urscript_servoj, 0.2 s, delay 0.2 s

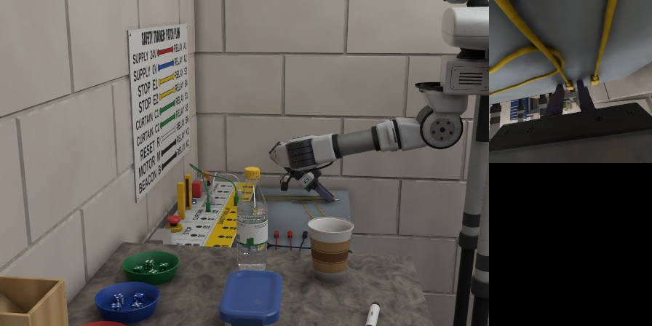R joints -7 76 100 79 -126 -86 -76, 550 -348 16, -73 -11 -67, 14 -99 0, 25. Torso joints 680. Base. Camera 363 1634 641, 23 -94 -25, -97 -24 0
servoj([-0.1155, 1.3342, 1.7510, 1.3822, -2.1988, -1.5083, -1.3289])
rq_move(197)
set_torso([0.680])
set_base([0.000, 0.000, 0.0000])

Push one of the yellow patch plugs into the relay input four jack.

rq_move(250)
